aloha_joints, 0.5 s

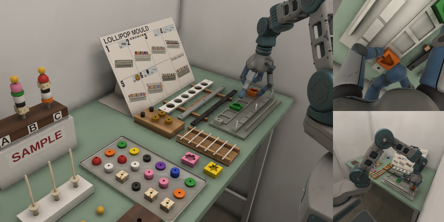R joints 30 11 31 99 -4 52 -39, 517 -335 889, 1 5 -100, 100 2 1, 34, tips 0 -27 157, 129 0 133, 0 27 159, 23 0 99. Torso joints 586. Base. Camera 125 749 1434, 52 -67 -52, -77 -63 4
[0.529, 0.184, 0.533, 1.728, -0.066, 0.903, -0.687, 0.21, 0.000, -0.027, 0.157, 0.129, 0.000, 0.133, 0.000, 0.027, 0.159, 0.023, 0.000, 0.099, 0.586, 0.000, 0.000, 0.000]

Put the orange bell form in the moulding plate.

[0.530, 0.184, 0.542, 1.730, -0.065, 0.893, -0.688, 0.12, 0.000, -0.018, 0.153, 0.129, 0.000, 0.133, 0.000, 0.013, 0.154, 0.023, 0.000, 0.099, 0.586, 0.000, 0.000, 0.000]
